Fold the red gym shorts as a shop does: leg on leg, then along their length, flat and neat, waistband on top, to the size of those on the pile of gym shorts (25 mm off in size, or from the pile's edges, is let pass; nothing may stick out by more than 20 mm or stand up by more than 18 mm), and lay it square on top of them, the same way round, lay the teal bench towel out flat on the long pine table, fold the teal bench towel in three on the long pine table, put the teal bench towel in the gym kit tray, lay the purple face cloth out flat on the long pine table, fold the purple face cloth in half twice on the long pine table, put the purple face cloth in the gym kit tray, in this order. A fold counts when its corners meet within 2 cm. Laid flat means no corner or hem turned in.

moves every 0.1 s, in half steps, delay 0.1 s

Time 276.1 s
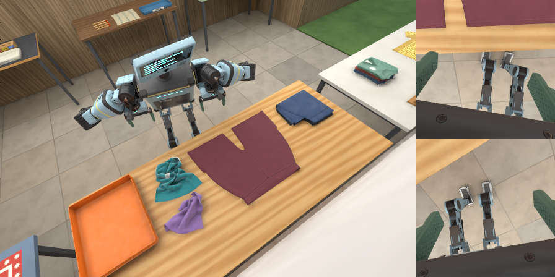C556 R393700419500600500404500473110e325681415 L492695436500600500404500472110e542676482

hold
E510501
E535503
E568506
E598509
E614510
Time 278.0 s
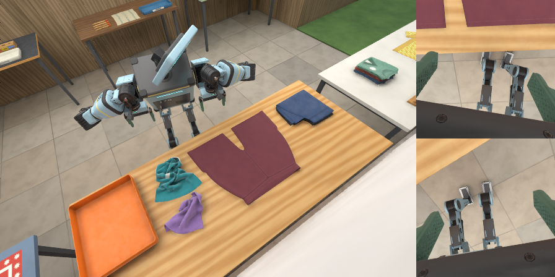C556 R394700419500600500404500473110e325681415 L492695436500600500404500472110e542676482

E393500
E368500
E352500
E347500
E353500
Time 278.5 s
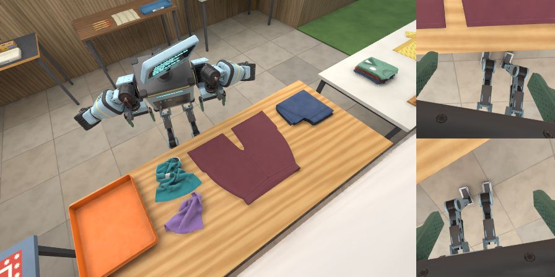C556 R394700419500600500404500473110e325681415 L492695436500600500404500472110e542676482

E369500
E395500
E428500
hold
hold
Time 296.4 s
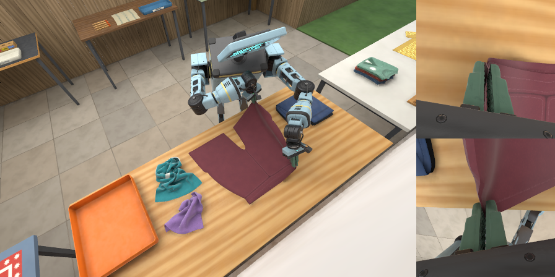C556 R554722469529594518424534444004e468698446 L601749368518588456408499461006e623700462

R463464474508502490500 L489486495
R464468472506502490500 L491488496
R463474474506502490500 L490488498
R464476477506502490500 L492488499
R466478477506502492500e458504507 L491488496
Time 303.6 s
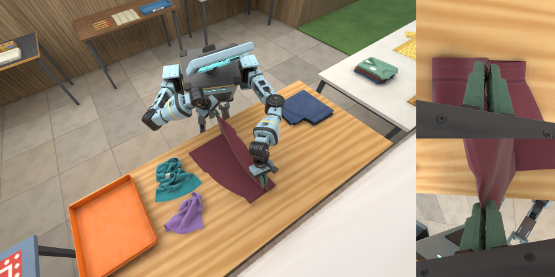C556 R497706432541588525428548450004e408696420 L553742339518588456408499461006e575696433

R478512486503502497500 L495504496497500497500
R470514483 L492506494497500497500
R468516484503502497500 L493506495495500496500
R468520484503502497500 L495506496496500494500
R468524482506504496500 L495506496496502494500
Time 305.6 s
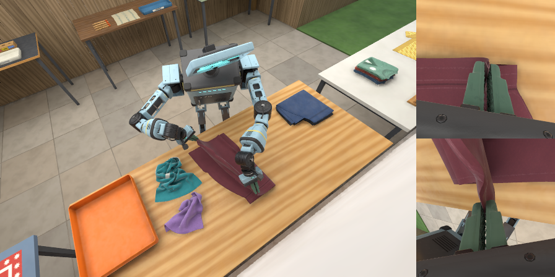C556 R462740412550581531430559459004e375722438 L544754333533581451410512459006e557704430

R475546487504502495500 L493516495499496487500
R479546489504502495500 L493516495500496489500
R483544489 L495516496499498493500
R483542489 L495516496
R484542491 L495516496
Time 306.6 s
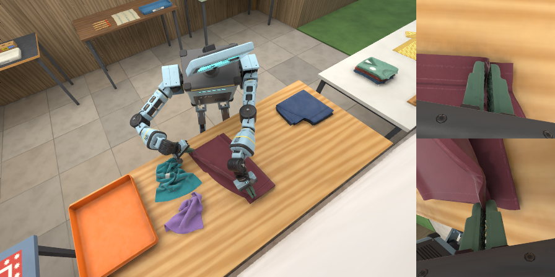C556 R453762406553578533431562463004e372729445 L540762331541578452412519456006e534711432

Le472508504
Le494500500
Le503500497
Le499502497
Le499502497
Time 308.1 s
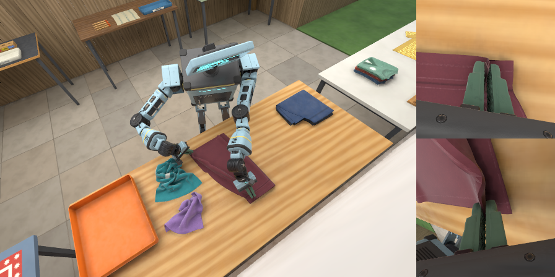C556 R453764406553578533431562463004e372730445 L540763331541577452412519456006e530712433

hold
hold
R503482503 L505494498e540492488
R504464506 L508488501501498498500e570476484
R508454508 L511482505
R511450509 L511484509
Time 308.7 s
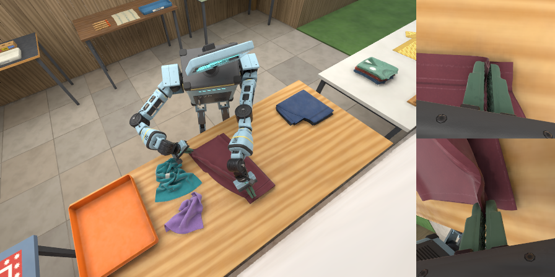C556 R453759406553578532431562463004e372728444 L541761331542577452413520456006e540708431

R514446508 L510478506
R515444511 L511480505499502502500
R517444511499498502500 L511480505500502504500
R519446512498498504500 L512480507501504509500
R522444516496498505500 L514478508499504513500
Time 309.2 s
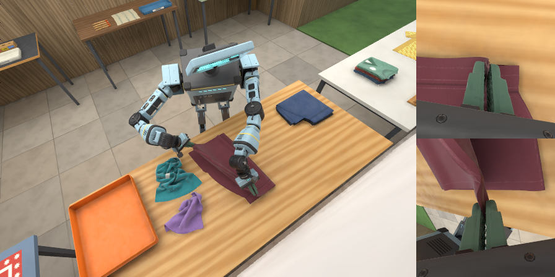C556 R457744409552579532431561462004e374723440 L543756333540578452412518456006e553702430

R527440518496498505500 L516476509499504513500
R535440521495496507500 L513476510501506513500
R538442524495496507500e527466472 L513478510501506513500
R539446527e525466476 L514478508500504511500
R539448527497500501500 L514480508499502508500
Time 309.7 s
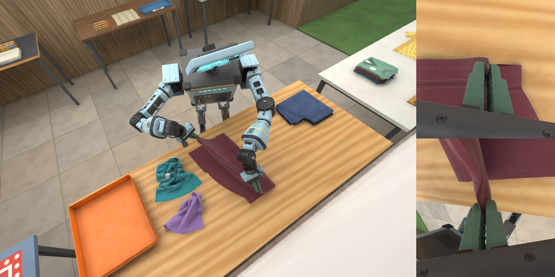C556 R466729414547583529429555457004e380715433 L547750335528582450408508460006e567696431

R541448526 L512482507500502504500
R546444526 L512482507
R546448526 L514482508
R544456529500498500500 L513484510
R544468529499498502500 L514486508501500503500
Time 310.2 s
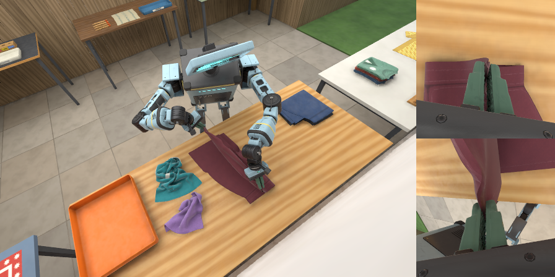C556 R478715421546584529428555457004e390707427 L551745337525583450408505461006e573693433

R547476528497498501500 L511488509503500503500
R546482526497498503500 L511490509505500504500
R543486527496496505500 L508490508504500506500
R541488526496496505500 L506492507504500506500
R541490526495498502500 L507494505506500507500
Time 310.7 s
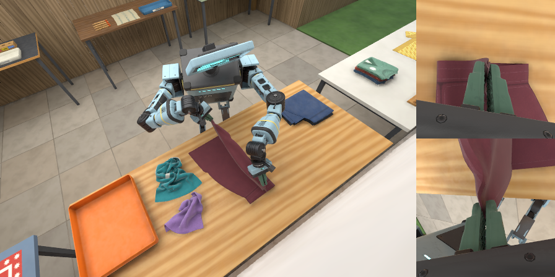C556 R490710429543586527428551453004e402702422 L553742340522585453408502461006e577692434

R541490526495498502500 L507496505506500507500
R538494522497496503500 L507496503
R524496514 L504498502501500503500
hold
hold
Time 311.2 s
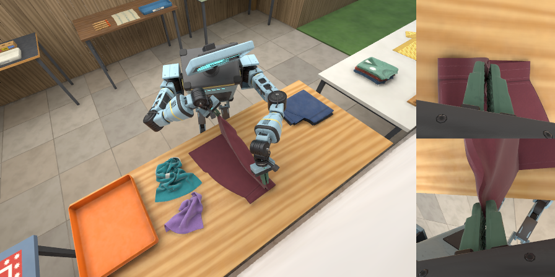C556 R499708434540588525428548450004e410698420 L555741341518588455408500461006e578692435

hold
hold
hold
R500500500
hold
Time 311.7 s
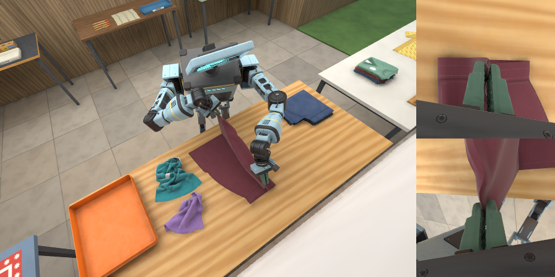C556 R499708434540588525428548450004e410699420 L555741341518588455408500462006e578692435

hold
hold
hold
hold
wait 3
R496514498 L499506497
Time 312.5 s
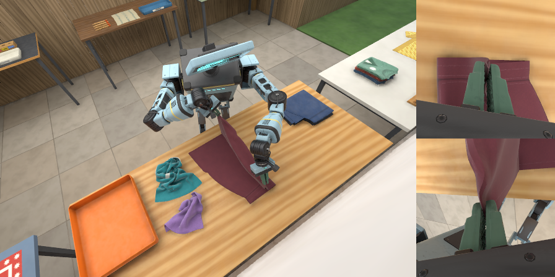C556 R499708434540588525428548450004e410699420 L555741341518588455408500462006e578692435

R494530498 L497512497
R491538496e479518504 L496518494
R487536495e476518505 L494518493
R483536493 L494520493
R482536492501502498500 L494518493499500497500
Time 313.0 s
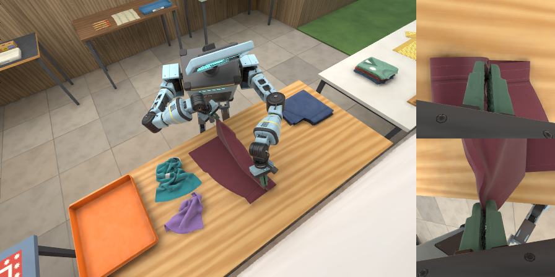C556 R496717433541588525428548450004e405704421 L553745339518588456408500462006e576694434

R477536488503504497500 L492518494496500494500
R470536483506504496500 L489516495494500493500e492500499
R465536481506502496500 L489516495494500493500
R464534478506504496500 L488516493494500493500
R462536476504504495500 L487520495494500493500
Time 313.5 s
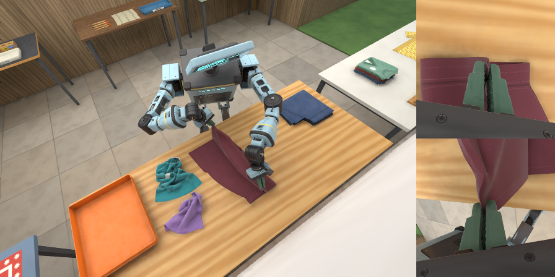C556 R488727428545585528428553455004e394713425 L551750338523584452408503461006e572696433

R465538475503502497500 L488518493495500496500
R465540479 L490518494
R466542482 L492516494
R466544482 L490516494
R465544481 L490514494499500497500
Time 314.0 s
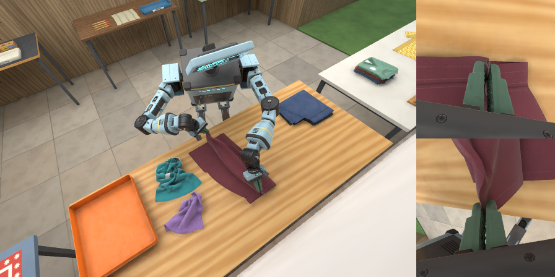C556 R478738422546584529428554456004e385719431 L548755336525583450408504461006e569699432

R465542479501502498500 L490514494500498496500
R467540480504502495500 L490512494500498494500
R468538482507502494500 L492514494500496489500
R470538483508502492500 L492514494499496487500
R470538483508504492500 L492514494500496485500
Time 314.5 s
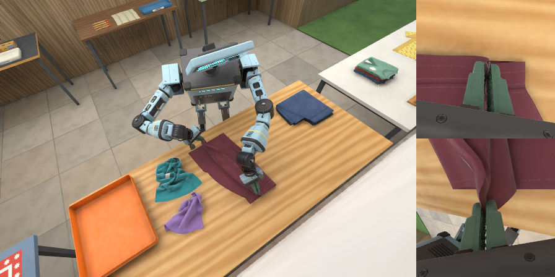C556 R470749417550581531430559459004e378725438 L545759334532581451409511459006e560702430

R470540483507504494500 L493512495500494485500
R476538486505502493500 L493512497500496489500
R477534488504502495500 L495510496499496491500
R479532489 L497512497
R479532489e490502509 L494510498
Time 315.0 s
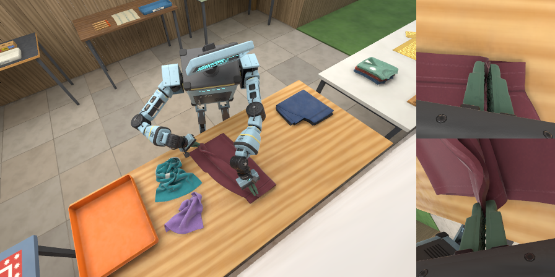C556 R463759413555577534432564464004e374730443 L543762333542577452413520456006e549706430

R480530490 L497508497
R483526489 L497508497
R490516494
hold
R500500500
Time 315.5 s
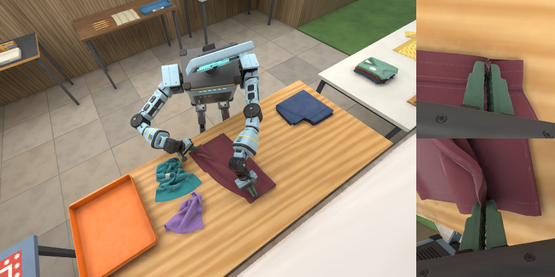C556 R459764411554577534432564464004e372730445 L543763333541577452413519456006e547708430

hold
R500496500
R504482502 L502494501499502502500
R507466503 L504486502500504506500
R511458505 L510480502501504509500
R511454505 L509478504500504511500
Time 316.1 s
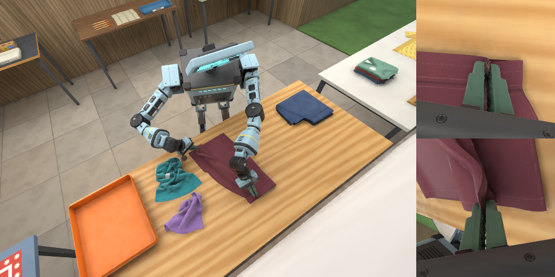C556 R460759412554577533432564464004e373728443 L543761333538579451411517457006e553705430

R511454505 L508480506500504511500
R510454506 L508480506500504511500e539476501
R514452508 L509478504501504513500
R516448509 L513476505499504513500
R520446510498498499500 L514476508
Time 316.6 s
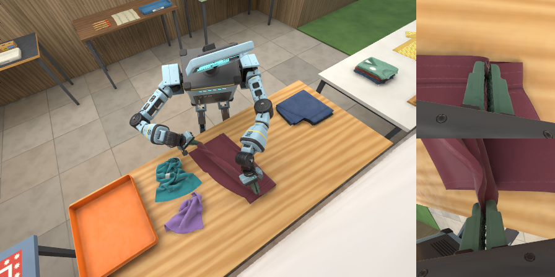C556 R464747413554577533432564464004e375724440 L546756334528582450409507460006e565699431

R520446515496496500500 L515478511501502503500
R522446516495496502500e515472480 L515478511
R525444517494496504500e521466476 L516478509
R531444519494494504500e529468473 L516480509
R536444522494494504500e534470471 L516480509
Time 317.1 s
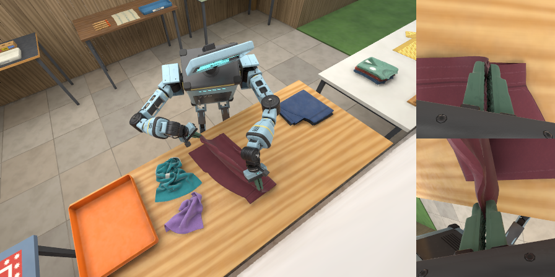C556 R470732417551580531432560458004e380717434 L549750337525583450408505461006e572695433

R540450523494494504500e536470472 L518482508
R542454524494496504500 L518484510
R542456524 L520484510501500503500
R546460524500498500500 L520486510504500506500
R552460526 L523486512506500507500
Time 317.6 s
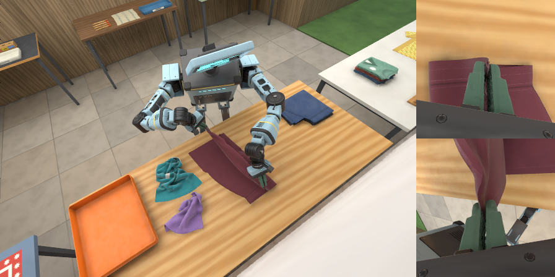C556 R481719423548583529432556453004e391709427 L554745340524584451408504461006e578692435

R554462531 L522486514506500507500
R553468533 L522488514504500506500
R553476533 L518492514504500506500
R554486531 L519496512505500504500
R556492532 L519496512503500503500
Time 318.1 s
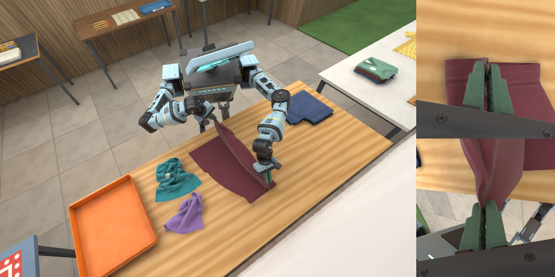C556 R496711432548583530432556453004e404703421 L560742343519587455408500461006e584691437

R558496537 L519498512e521490511
R558496542 L517498511
R546498534 L513498510
R530500521 L508502508
R510510508 L501506503
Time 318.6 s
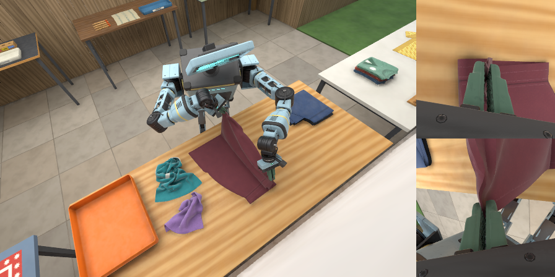C556 R510710441547583530432556453004e416700419 L564742346518588456408500461006e589690440

R492524499e484510502 L496512498
R477536493 L490518494
R472540488 L488520493
R482526492 L491512496
R493510497 L498504499
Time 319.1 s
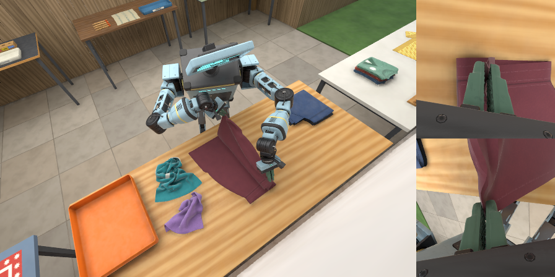C556 R506718440548582530432557453004e410706420 L562745346518588456408500461006e587692439

hold
hold
hold
hold
hold
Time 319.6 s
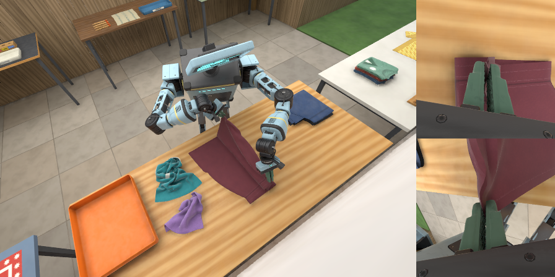C556 R506718440548583530432556453004e410706420 L562745346518588456408500461006e587692439

hold
hold
hold
hold
hold
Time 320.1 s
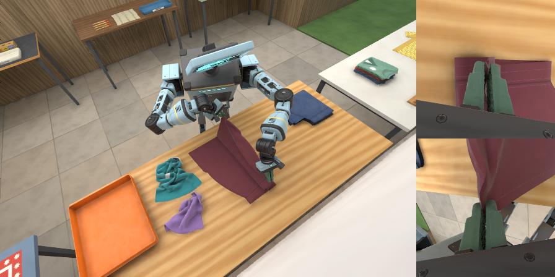C556 R506718440548583530432556453004e410706420 L563745346518588456408500461006e587692439

hold
hold
hold
R503488499 L502494501
R505474498501500498500 L504486502
R507464499 L507480503
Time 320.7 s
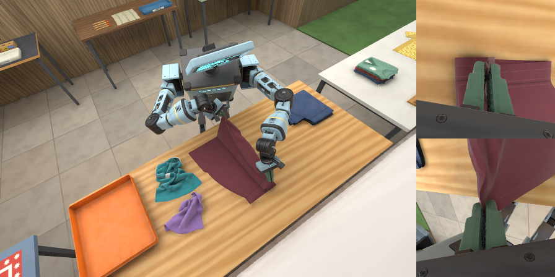C556 R506715439548582530432557453003e411704420 L563744346518588456408500461006e588691439

R509460499502500496500 L507480505
R511456500 L507478505
R509454499502500496500 L507478505
R505456498 L507478505
R503460497502500496500 L505480504
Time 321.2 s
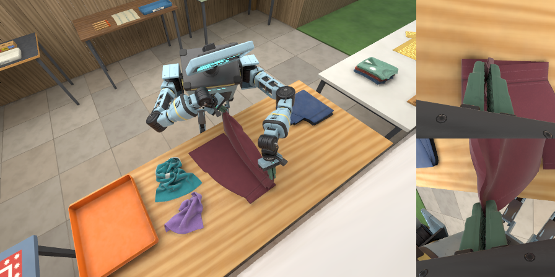C556 R509704439550581531434559454003e414698419 L565739347518588456408500461006e590689440

R505464498 L505482504
R505470498 L506486502
R503482499503500499500 L504492502
hold
R500498500
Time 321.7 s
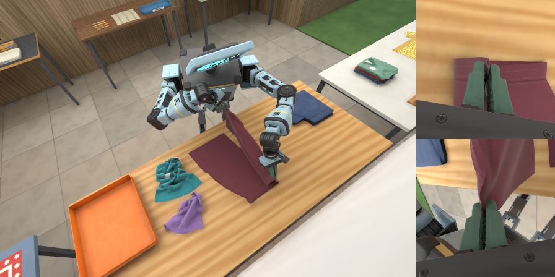C556 R509698438551580532434560455003e416695419 L566735348518588456408500461006e590688441

hold
hold
hold
hold
hold
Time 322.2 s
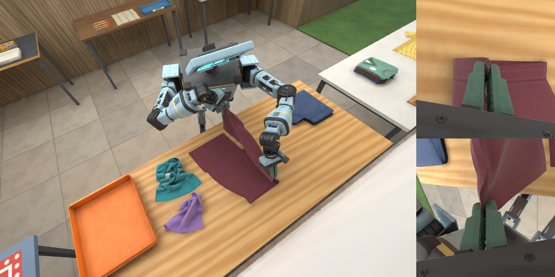C556 R509698438551580532435560455003e416695419 L566736348518588456408500461006e590688441

hold
hold
hold
hold
hold
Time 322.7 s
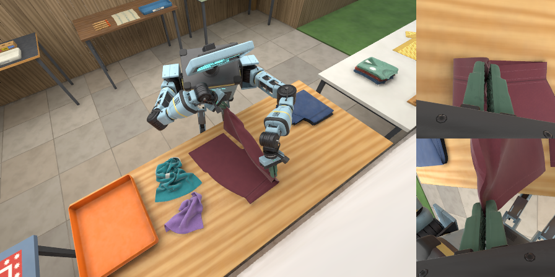C556 R509698438551580532435560455003e416695419 L566736348518588456408500461006e590688441

hold
hold
hold
hold
hold
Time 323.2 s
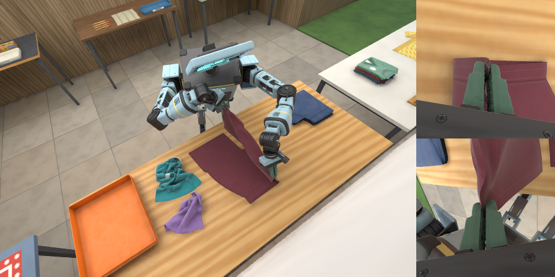C556 R509698438551580532435560455003e416695419 L566736348518588456408500461006e590688441

hold
hold
hold
hold
hold
R491512496 L494504493
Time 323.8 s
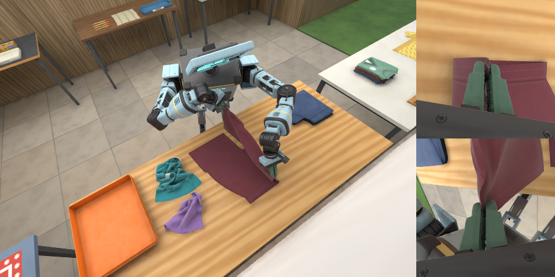C556 R509698438551580532435560455003e416695419 L566736348518588456408500461006e590688441

R482526492 L488510488
R474532489 L480514485
R469532487 L477514482
R463532485 L477516482499500497500
R459532485 L476518484497500497500e471502486
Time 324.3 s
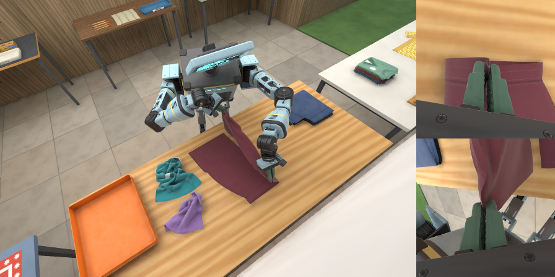C556 R503705436552579532435561455004e408702420 L561739344519588456408500461006e584690437

R456528482 L478516484493500495500
R455526479e451516514 L480514485494500493500
R454522474e453512515 L479516487494500493500
R457516473e464514513 L479514489494500493500
R462510478 L482512490496500494500
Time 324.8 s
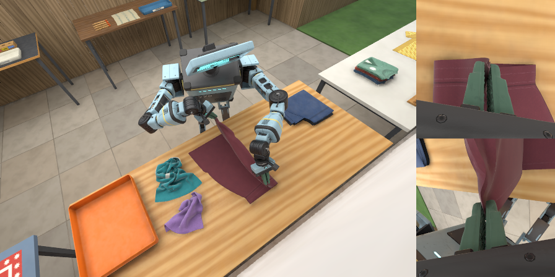C556 R491712430552579532435561455004e396707424 L555743340523585452408503461006e578691435

R466506482 L486512492495500496500
R480502490
R493500495
hold
hold
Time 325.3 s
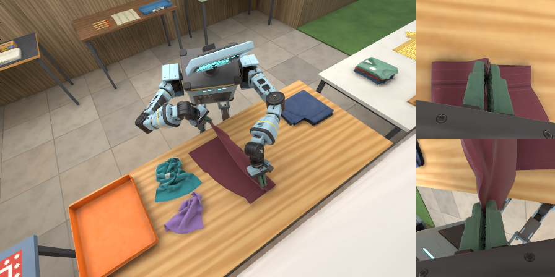C556 R486713427551580532435561455004e393708425 L553745339525583450408505461006e576692434

hold
hold
hold
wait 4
R508492506 L506496502502500501500
R515482511 L509492504503500503500
